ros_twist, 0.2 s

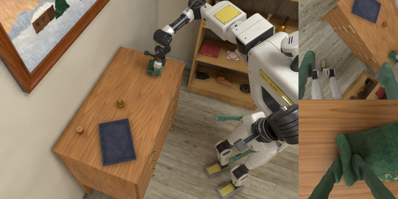R 397 -652 18, 10 -20 -97, -60 -79 10, 16. L 513 140 536, 18 -42 -89, -9 -91 41, 124. Camera 894 367 1242, -24 -54 -81, -91 41 0

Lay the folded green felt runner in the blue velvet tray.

right_twist: {linear: {x: -0.015, y: -0.015, z: -0.003}, angular: {x: -0.15, y: 0.10, z: 0.00}}
right_gripper: {position: 0.010}
left_twist: {linear: {x: 0.000, y: 0.000, z: 0.000}, angular: {x: 0.00, y: 0.00, z: 0.00}}
left_gripper: {position: 0.124}
